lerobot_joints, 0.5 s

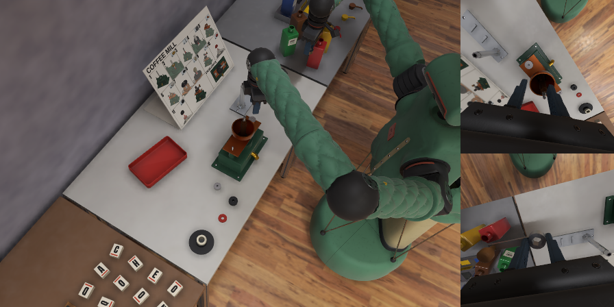R joints 116 67 -84 130 -62 106 -91, 509 -303 242, 0 0 -100, 38 93 0, 34. L joints 137 27 -117 103 129 -81 79, 686 34 271, 0 0 -100, -28 96 0, 41. Torso joints 480. Camera 691 897 1384, 4 -51 -86, -99 -15 4
{"right_j1.pos": 116.4, "right_j2.pos": 67.3, "right_j3.pos": -83.9, "right_j4.pos": 130.1, "right_j5.pos": -62.2, "right_j6.pos": 105.7, "right_j7.pos": -90.6, "right_grip.pos": 31, "left_j1.pos": 136.8, "left_j2.pos": 27.5, "left_j3.pos": -116.8, "left_j4.pos": 103.2, "left_j5.pos": 129.1, "left_j6.pos": -80.9, "left_j7.pos": 78.6, "left_grip.pos": 37, "t1.pos": 480.1}

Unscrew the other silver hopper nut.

{"right_j1.pos": 116.4, "right_j2.pos": 67.1, "right_j3.pos": -84.0, "right_j4.pos": 130.1, "right_j5.pos": -62.2, "right_j6.pos": 105.8, "right_j7.pos": -90.5, "right_grip.pos": 0, "left_j1.pos": 135.6, "left_j2.pos": 23.8, "left_j3.pos": -120.6, "left_j4.pos": 105.8, "left_j5.pos": 128.4, "left_j6.pos": -73.3, "left_j7.pos": 95.3, "left_grip.pos": 37, "t1.pos": 481.0}
